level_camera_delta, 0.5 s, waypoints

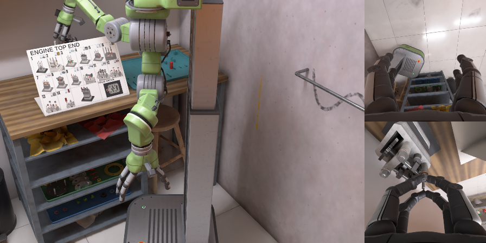R -594 749 1913, -39 92 0, 0 0 -100, 5, tips 19 -11 146, 18 9 145, -18 5 145, -18 -4 145. L -101 857 941, 0 100 0, -92 0 -40, 126, tips 18 74 147, 18 -74 147, -18 -74 147, -18 74 147. Base. Camera 1782, 1 54 84, 100 -2 0

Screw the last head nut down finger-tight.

R505501512497602495495t500527484i500463475m500465473r500536473 L500500500 B500500500
